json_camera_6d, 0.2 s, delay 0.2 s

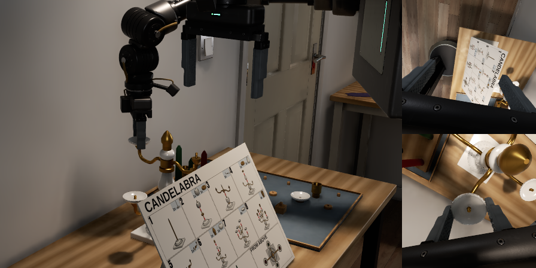R -155 16 1463, -3 95 31, 24 30 -92, 54. L 32 -77 891, -3 95 30, -83 -19 52, 110. Camera 1507, 3 -95 -31
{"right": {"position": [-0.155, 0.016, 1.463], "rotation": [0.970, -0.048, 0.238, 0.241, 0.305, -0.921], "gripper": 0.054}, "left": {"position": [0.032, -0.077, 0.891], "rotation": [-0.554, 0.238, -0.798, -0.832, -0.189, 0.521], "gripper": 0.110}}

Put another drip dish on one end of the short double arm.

{"right": {"position": [-0.155, 0.017, 1.463], "rotation": [0.970, -0.047, 0.238, 0.241, 0.305, -0.921], "gripper": 0.071}, "left": {"position": [0.033, -0.077, 0.891], "rotation": [-0.554, 0.238, -0.798, -0.832, -0.189, 0.521], "gripper": 0.110}}
